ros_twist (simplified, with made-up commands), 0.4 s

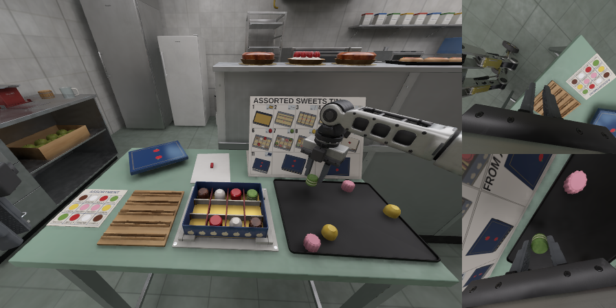R 514 -324 923, 0 0 -100, -80 -60 0, 33. L 308 310 1032, 0 0 -100, 94 34 0, 16. Base. Camera 129 -9 1270, 84 -9 -54, -10 -99 0

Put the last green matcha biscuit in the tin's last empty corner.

right_twist: {linear: {x: -0.046, y: 0.152, z: 0.099}, angular: {x: 0.00, y: 0.00, z: 0.00}}
right_gripper: {position: 0.042}
left_twist: {linear: {x: 0.000, y: 0.000, z: 0.000}, angular: {x: 0.00, y: 0.00, z: 0.00}}
left_gripper: {position: 0.016}
cmd_vel: {linear: {x: 0.000, y: 0.000}, angular: {z: 0.000}}
